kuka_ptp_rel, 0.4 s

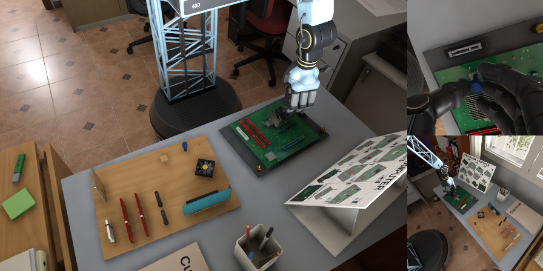R joints -14 42 -7 112 10 27 14, 661 91 822, 0 0 -100, 97 -24 0, 13, tips 0 -18 175, 30 11 176, 0 18 178, -30 12 176. Torso joints 505. Camera 1146 -508 1552, -55 27 -79, 45 89 -1

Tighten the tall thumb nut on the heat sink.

PTP_REL {A1 -5.62, A2 0.87, A3 -7.36, A4 0.04, A5 11.27, A6 1.38, A7 23.88}
GRIP(0.5)
